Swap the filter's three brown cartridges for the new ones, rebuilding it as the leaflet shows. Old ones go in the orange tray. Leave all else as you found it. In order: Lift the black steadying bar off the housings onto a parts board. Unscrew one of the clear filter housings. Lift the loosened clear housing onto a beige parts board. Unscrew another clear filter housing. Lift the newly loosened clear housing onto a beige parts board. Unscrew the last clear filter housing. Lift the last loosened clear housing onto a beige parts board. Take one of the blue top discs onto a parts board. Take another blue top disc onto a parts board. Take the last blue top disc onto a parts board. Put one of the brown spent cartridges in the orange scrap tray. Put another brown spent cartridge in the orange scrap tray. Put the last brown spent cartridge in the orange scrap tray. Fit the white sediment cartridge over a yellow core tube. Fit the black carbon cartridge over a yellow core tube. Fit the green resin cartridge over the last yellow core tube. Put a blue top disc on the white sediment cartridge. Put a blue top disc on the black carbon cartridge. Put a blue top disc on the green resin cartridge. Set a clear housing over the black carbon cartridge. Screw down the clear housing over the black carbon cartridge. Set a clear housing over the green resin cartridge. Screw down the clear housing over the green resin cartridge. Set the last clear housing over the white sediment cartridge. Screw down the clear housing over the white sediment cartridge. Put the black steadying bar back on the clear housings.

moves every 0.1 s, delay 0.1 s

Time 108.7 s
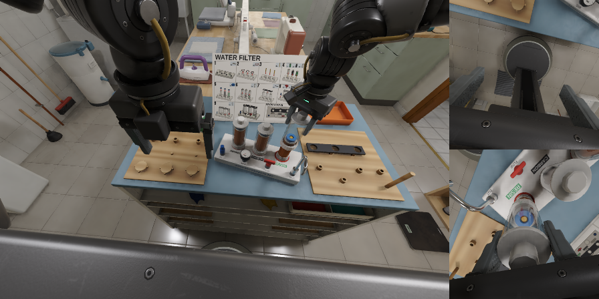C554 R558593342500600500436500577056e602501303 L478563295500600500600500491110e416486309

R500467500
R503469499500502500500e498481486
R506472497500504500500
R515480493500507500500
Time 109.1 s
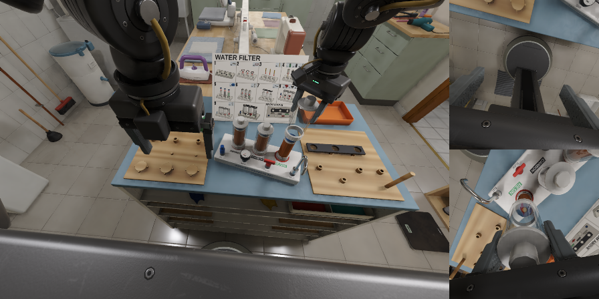C554 R559580341500600500437500577056e601494298 L478563295500600500600500491110e416486309

R522488489500510500500
R531496485500514500500
R535501483500517500500
R537504481500518500500
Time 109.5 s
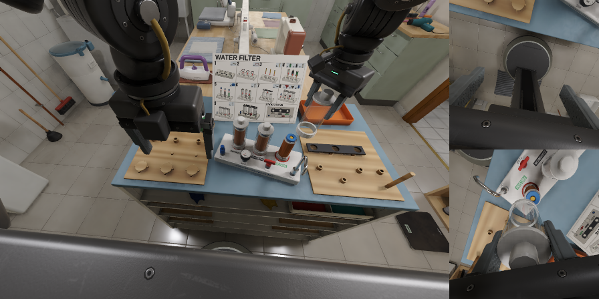C554 R567575338500600500447500585056e607491291 L478564295500600500600500491110e416486309

R536505480500518500500
R533509479500519500500
R530513479500519500500e528510481
R525519477500518499500
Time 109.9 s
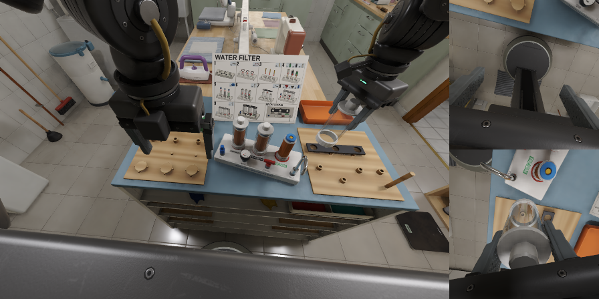C554 R581577330500600500471500596056e621495283 L478564295500600500600500491110e415486309

R523524476500518499500
R520528476500517500500
R518530478499516500500
R514531482499513500500
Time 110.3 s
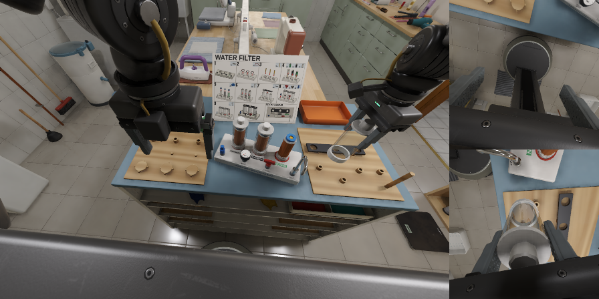C554 R590586321500600500495500600056e631501277 L478564295500600500600500491110e416486309

R510532487500509500500
R504533493500505500500
R501535497500502500500e504517509
R500535499
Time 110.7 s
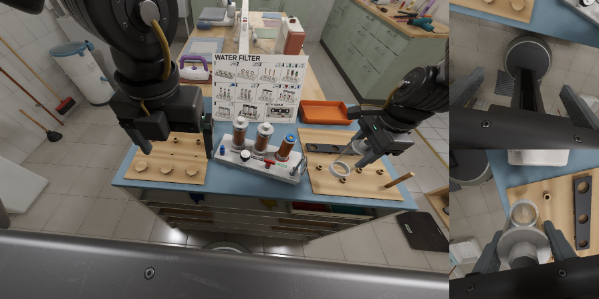C554 R594600315500600500509500600056e637510276 L478564295500600500600500491110e415486309

R499535500e503523511
R500532499e505528510
R500527499e505525508
R500519500e503515506
